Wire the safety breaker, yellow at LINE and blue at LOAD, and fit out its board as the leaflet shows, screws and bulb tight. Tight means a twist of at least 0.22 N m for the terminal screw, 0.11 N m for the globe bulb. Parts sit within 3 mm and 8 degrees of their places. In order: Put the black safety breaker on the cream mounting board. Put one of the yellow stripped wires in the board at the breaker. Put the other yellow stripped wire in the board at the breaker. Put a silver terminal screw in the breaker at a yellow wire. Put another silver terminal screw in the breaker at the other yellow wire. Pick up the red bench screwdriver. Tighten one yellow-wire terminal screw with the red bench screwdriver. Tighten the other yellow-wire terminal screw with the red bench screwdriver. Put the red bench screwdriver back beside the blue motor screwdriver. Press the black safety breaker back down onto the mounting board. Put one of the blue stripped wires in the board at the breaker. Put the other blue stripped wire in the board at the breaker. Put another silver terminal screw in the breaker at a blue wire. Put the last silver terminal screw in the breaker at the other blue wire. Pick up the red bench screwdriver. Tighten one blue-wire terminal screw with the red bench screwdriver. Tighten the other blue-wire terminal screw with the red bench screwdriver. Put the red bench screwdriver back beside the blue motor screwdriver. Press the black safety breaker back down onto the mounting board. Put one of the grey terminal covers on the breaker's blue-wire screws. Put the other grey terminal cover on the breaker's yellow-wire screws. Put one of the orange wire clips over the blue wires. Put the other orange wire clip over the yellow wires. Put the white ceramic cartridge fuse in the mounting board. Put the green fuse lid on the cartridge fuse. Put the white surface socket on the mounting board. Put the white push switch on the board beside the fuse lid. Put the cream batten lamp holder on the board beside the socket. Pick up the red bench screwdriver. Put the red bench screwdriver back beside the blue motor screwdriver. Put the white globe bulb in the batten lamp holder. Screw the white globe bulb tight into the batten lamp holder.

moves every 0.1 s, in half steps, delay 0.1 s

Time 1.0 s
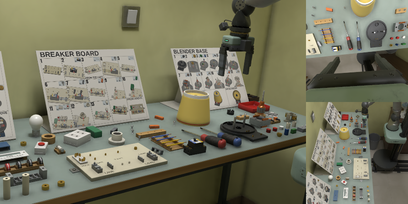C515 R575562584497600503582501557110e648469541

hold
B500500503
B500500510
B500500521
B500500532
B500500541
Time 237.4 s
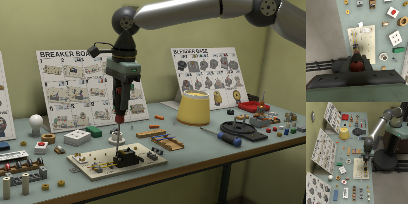C515 R484578512497600498449500586032e573504519

R500510497501556498500
R503510500500556500500
R501510498500558500500
R502510501498558499500
R500510497501558498500
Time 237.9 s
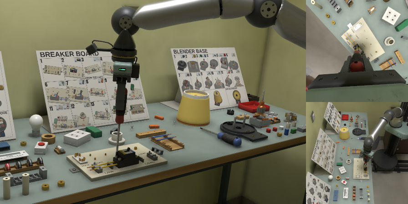C515 R484578513496600499495501600032e573504516

R500510497501558498500
R500510497501558498500
R501510498500558500500
R499510502498558499500
R500510500498558499500
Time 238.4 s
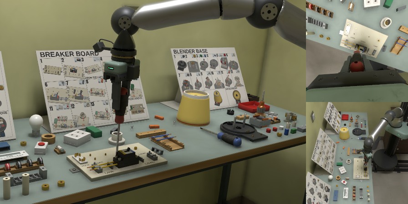C515 R484578513497600501547501588032e573505514

R501510498500556500500
R504510498502556501500
R500510497501558498500
R498510499500558497500
R500510500498558499500
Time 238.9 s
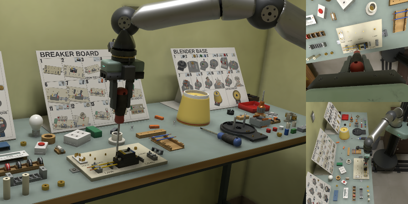C515 R483578513498600503589500546032e573505512

R501510498500558500500
R503510500500558500500
R501512498500558500500
R501510498500558500500
R500510497501558498500
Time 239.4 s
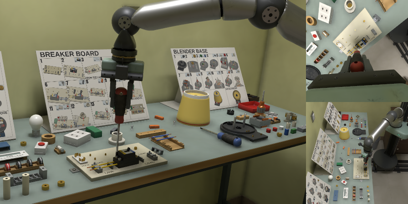C515 R484578514499600503600501499032e574505510

R498510499500558497500
R500512500498558499500
R501510498500556500500
R503510500500556500500
R500510497501558498500
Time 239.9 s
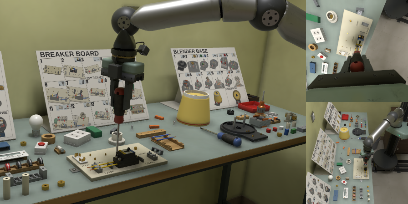C515 R484578514501600503583501444032e573506508

R498512499500558497500
R501506498500542500500
R501500498500516500500
R501498498500498500500
R499498502498492499500
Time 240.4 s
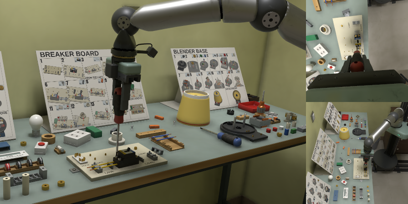C515 R484578514502600503559501419032e574506506

R501496498500494500500
R501496498
R500494500500498500500
R499494502
hold
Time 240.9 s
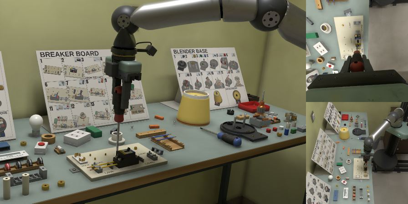C515 R484577514502600502562500422032e574506507

R501498498
hold
hold
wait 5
R500500500500480500500
R500500500500444500500
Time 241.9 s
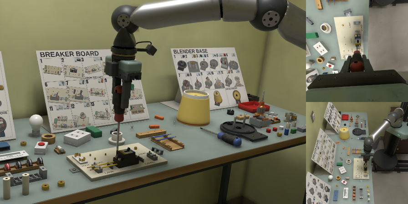C515 R484577514502600502562500422032e574506507

R500498500500420500500
R500498500500412500500
R501500498500410500500
R501500498500410500500
R500500500500412500500
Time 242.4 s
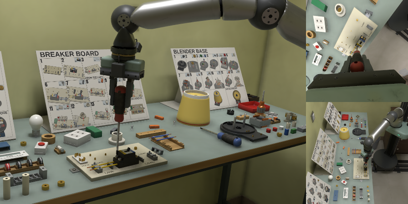C515 R484577513500600503598500481032e574505509

R496498502498412499500
R497498500498412499500
R500500500500412500500
R501500498500410500500
R500500500500410500500
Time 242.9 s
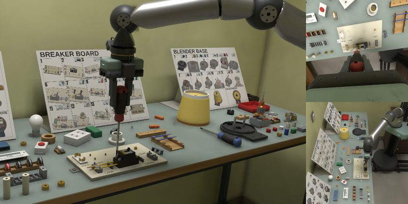C515 R483577513498600502579500561032e573505513

R500500500500412500500
R503498500499412502500
R501500498500412500500
R500500503500410500500
R500500500500410500500
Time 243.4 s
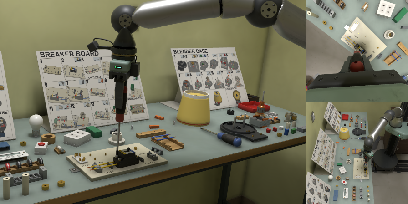C515 R484577512497600500506501600032e573504516

R500498500500412500500
R498498499500412500500
R500500500500410500500
R500500500500410500500
R500500500500412500500
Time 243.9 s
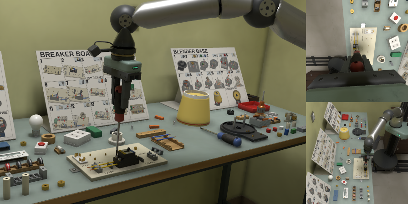C515 R484577512498600497428501569032e573505519

R500500500500412500500
R503500502499412502500
R503500502499412502500
R498498499500410500500
R498498499500410500500
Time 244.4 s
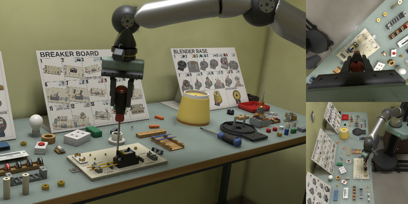C515 R485577513501600496400500492032e573504523

R500500500500412500500
R500500500500432500500
R498500499500468500500
R500500500500492500500
hold
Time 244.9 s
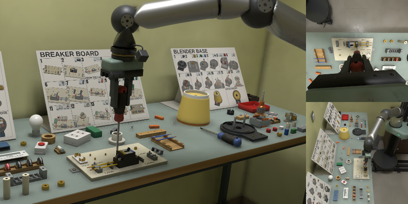C515 R485577513503600498426501433032e573506525

hold
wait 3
R500500503
hold
hold
hold
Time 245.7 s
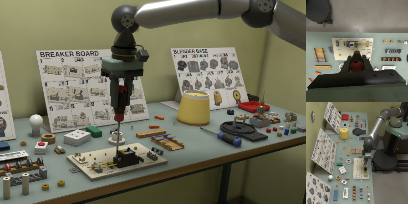C515 R485577513503600498426500433032e573505525

hold
hold
hold
hold
hold
hold
R497500500
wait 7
R500500500
R500502500
R500504500
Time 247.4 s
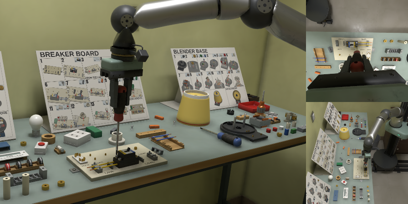C515 R485577513503600498426500433032e573506525

R500506500
R500506500
R500506500
R500506500
hold
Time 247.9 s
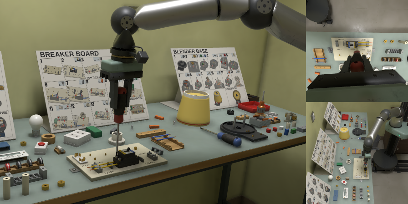C515 R485578513503600498426500433032e573506525

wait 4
R500506500
hold
R500508500
R500510500
R500510500500512500500
R500510500500536500500
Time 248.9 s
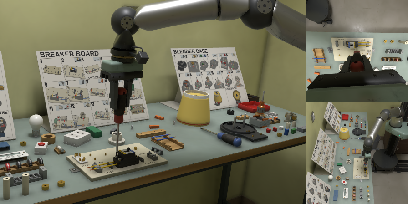C515 R485578513503600498426500433032e573506525

R502510501500552500500
R502510501500556500500
R498510499501558498500
R498510499501558498500
R502510501500558500500
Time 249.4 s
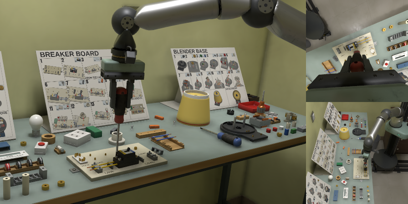C515 R485578513501600496404500471032e573506524

R502510501500558500500
R498510499501556498500
R498512499501556498500
R502510501500558500500
R502510501500558500500
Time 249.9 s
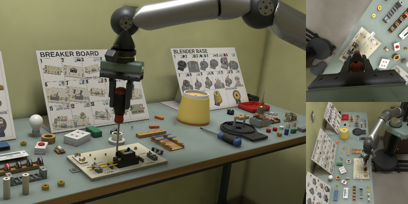C515 R485578512500600496403501524032e573506521

R498510499501558498500
R498510499501558498500
R502510501500558500500
R502510501500558500500
R498510499501558498500
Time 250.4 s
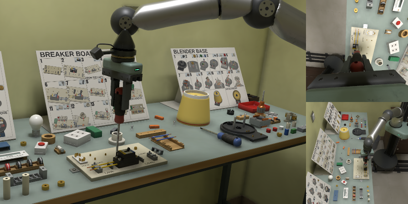C515 R484578512498600497430501571032e573505520

R498512499501558498500
R502510501500556500500
R502510501500556500500
R498510499501558498500
R498510499501558498500
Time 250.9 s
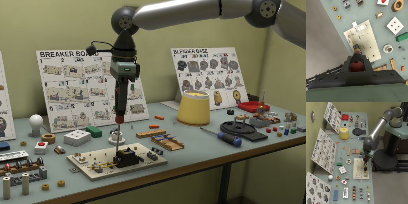C515 R484578513497600498476501597032e573505518

R502510501500558500500
R502510501500558500500
R498510499501558498500
R498510499501558498500
R503512500502558501500
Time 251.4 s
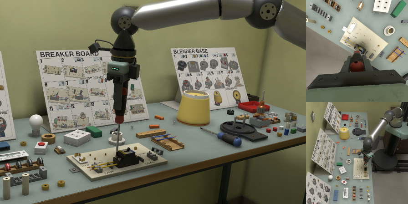C515 R483578513497600500531501595032e573506515

R503510500502556501500
R498510499501556498500
R498512499501558498500
R502510501500558500500
R502510501500558500500
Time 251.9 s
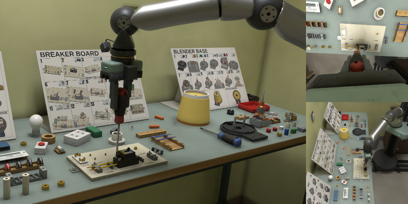C515 R483578513498600502571500570032e573506513

R502510501500558500500
R498512499501558498500
R498510499501558498500
R498510499501558498500
R502510501500558500500
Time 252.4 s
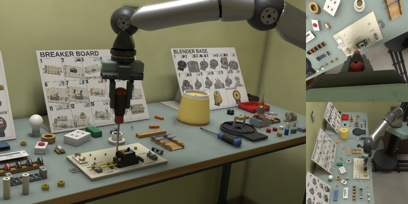C515 R483578513499600503598500517032e573506511

R502512501500558500500
R502510501500556500500
R498510499501556498500
R498512499501558498500
R502512501500558500500
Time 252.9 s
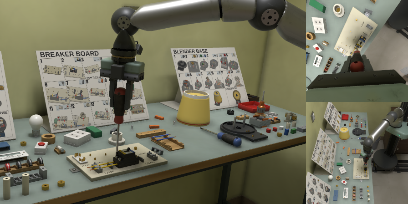C515 R484578514501600503593500464032e573506509

R502510501500558500500
R498510499501558498500
R498506499501542498500
R502500501500516500500
R500498500500498500500
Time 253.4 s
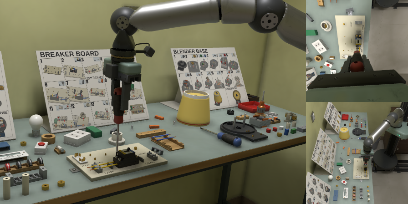C515 R484578514503600502565500424032e573507507

R502498501500492500500
R500498500500494500500
R500496500
R500496500
R500492500
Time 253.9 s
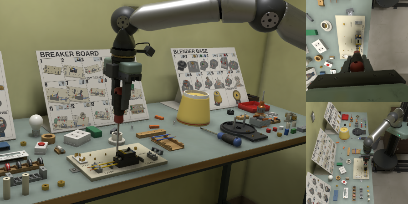C515 R484578514503600502567500426032e573506507

hold
hold
hold
hold
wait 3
R500498500500480500500
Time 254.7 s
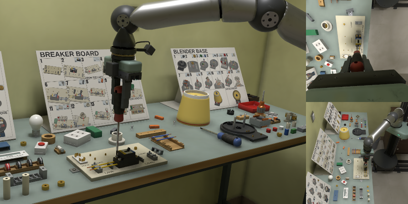C515 R484577514502600502567500426032e573506507

R500498500500444500500
R500500500500418500500
R500500500500412500500
R500500500500412500500
R500500500500412500500
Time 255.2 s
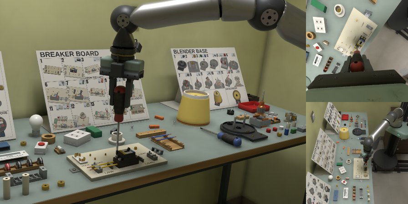C515 R484577514501600503598500479032e573506509

R501500498500412500500
R501500498500410500500
R503500500500410500500
R499500502498412499500
R499498502498412499500
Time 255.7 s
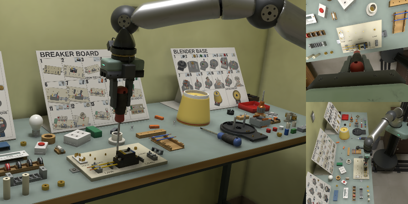C515 R484577513498600503580500560032e573505512

R500500500500412500500
R502500501499410502500
R501500498500410500500
R500498500500412500500
R498498499500412500500
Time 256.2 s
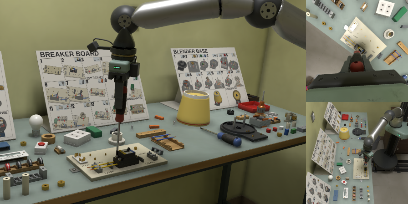C515 R484577513497600500507501600032e573505516

R500500500500410500500
R500500500500410500500
R500500500500412500500
R500500500500412500500
R501500498500412500500
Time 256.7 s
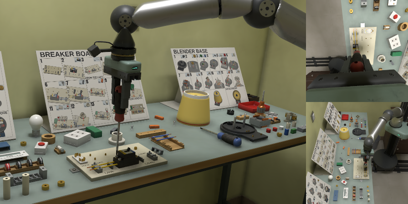C515 R484577512498600497430501571032e573505519

R502500501499412502500
R502500501499410502500
R499498502500410500500
R497498500500410500500
R498500499500412500500
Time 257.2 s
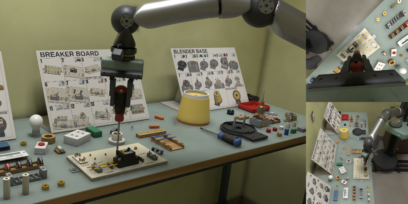C515 R485577513501600496400501493032e573505522

R500500500500412500500
R500500500500412500500
R501500498500432500500
R502500501499468502500
R502500501499492502500
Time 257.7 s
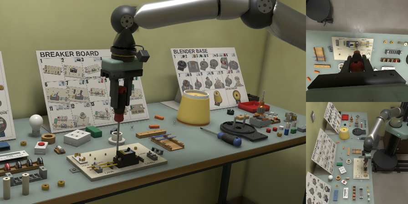C515 R485577513503600498430501429032e573506525

hold
hold
hold
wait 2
R500502500
R500506500
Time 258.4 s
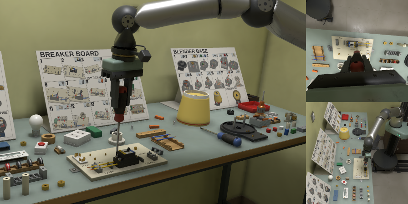C515 R485577513502600498431500428032e573505526

R500506500
R500506500
R500506500
hold
hold
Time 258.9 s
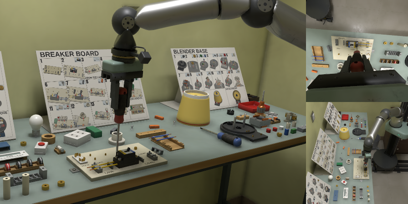C515 R485578513502600498431500428032e573505526

hold
hold
R500506500
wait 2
R500508500
hold
R500510500
R498510499501512498500
R498510499501536498500
R500510500500552500500
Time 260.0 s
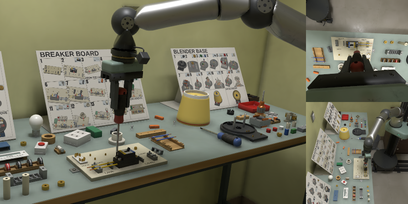C515 R485578513503600498425500433032e573506525

R500510500500556500500
R500510500500558500500
R500510500500558500500
R500510500500556500500
R500510500500558500500
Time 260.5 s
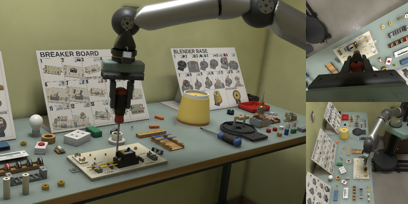C515 R485578513501600497403500475032e573505523

R500510500500558500500
R500510500500558500500
R498510499501558498500
R498510499501558498500
R502510501500558500500
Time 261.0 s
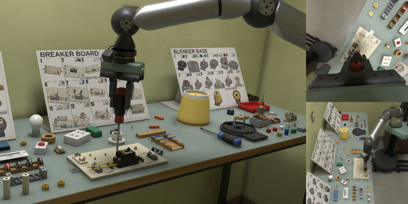C515 R485578512499600497406500534032e573505521

R502510501500556500500
R502510501500556500500
R498510499501558498500
R503510500500558500500
R502510501500558500500
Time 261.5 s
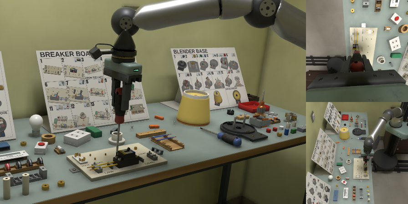C515 R484578512498600498437500578032e573505519

R500510503498558499500
R497510500500558497500
R500510500501558498500
R500510500501558498500
R502510501500558500500
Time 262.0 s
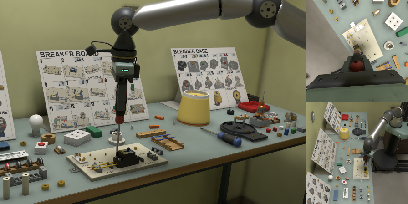C515 R484578512497600499486501599032e573505517

R502510501500558500500
R500510500501558498500
R501510498501556498500
R500510500501556498500
R503510500500558500500
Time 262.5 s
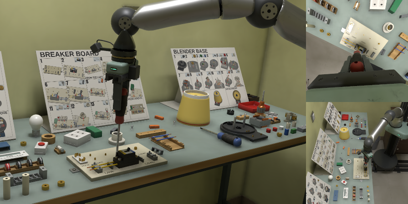C515 R484578513496600501539501592032e573505515

R498510499501558498500
R500510500501558498500
R500510503498558499500
R502510501500558500500
R500510500501558498500
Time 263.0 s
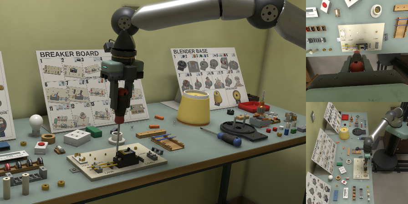C515 R484578513497600502581501558032e573505513

R500510500501558498500
R502510501500558500500
R503510500500558500500
R500510500501558498500
R501510498501558498500
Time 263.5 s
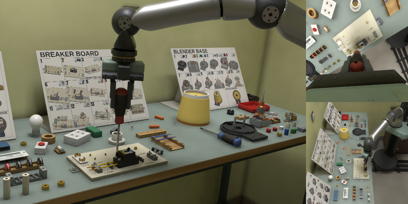C515 R484578514499600503600501508032e574505510

R500510497501558498500
R503510500500558500500
R500510503498558499500
R500510503498558499500
R499512502500556497500
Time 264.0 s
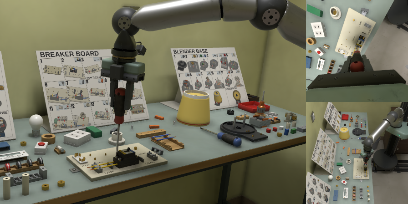C515 R484578514501600502589501455032e574505508

R501512498501558498500
R501506498501544498500
R500498497500516497500
R503498500498500499500
R500500500500500500500
